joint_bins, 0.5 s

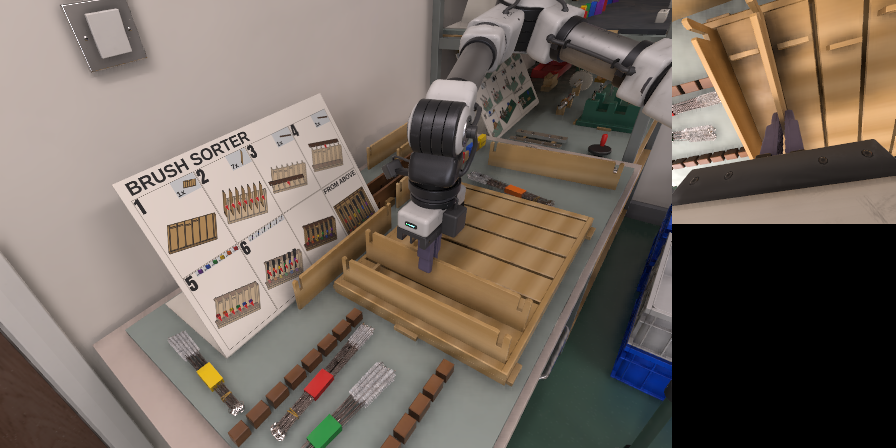R joints 22 105 -92 126 -81 80 -77, 539 254 891, 3 0 -100, 0 -100 0, 5. Torso joints 604. Base. Camera 311 673 1308, 58 -57 -58, -75 -65 -10

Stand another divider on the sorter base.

128 125 125 126 127 127 126 0 128 128 128 128
